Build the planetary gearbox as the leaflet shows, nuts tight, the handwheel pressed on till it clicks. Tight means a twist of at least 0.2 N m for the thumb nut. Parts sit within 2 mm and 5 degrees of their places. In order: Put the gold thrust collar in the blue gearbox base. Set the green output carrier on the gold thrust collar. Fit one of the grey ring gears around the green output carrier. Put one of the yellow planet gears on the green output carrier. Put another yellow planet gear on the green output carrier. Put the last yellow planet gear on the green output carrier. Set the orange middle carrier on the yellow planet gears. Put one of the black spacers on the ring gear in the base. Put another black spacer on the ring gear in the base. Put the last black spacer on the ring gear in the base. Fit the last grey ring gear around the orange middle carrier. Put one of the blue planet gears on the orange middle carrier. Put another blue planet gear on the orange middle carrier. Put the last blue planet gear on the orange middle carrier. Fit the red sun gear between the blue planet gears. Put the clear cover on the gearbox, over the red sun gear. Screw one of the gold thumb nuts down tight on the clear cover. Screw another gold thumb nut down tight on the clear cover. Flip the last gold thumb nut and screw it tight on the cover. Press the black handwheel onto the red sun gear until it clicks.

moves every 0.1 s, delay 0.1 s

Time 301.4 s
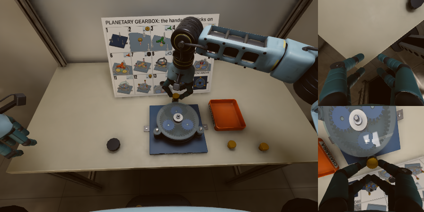C556 R519606341500600500403500526021t519485630i519522631m481506627r481494627e585549301 L408596289500600500577500436028t519522631i519477631m481478631r481521631e376555221 E499556

R495500500500466500500t499494500i500505500m500509501r500490501
R493500499500452500500t500493501i500505500m500512503r500488503
R491499498500439500500t500496500i500502500m500512503r500488503
R490499496500430500500t500498501i500497500m500509503r500491503
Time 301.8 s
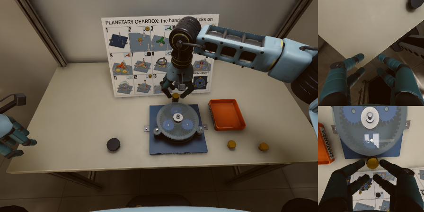C556 R517606341500600500401500486034t519478631i519527631m481516629r481485629e583549302 L408596289500600500577500436028t519522631i519477631m481478631r481521631e376555221 E499556

R490499494500426500500r500494502
R491500492501424500500m500503501r500496501
R492500489501423500500
R495500488501423500500
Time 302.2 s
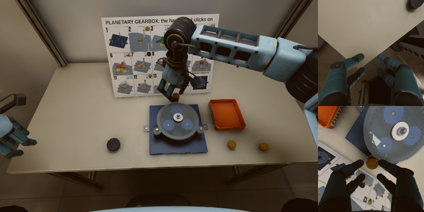C556 R514606340500600500434500425032t519477631i519524631m481522631r481478631e581549303 L408596289500600500577500436028t519522631i519477631m481478631r481521631e376555221 E499556

R497499487500423500500m500501500
R500499487500423500500
R503499487500423500500
R506500487500423500500
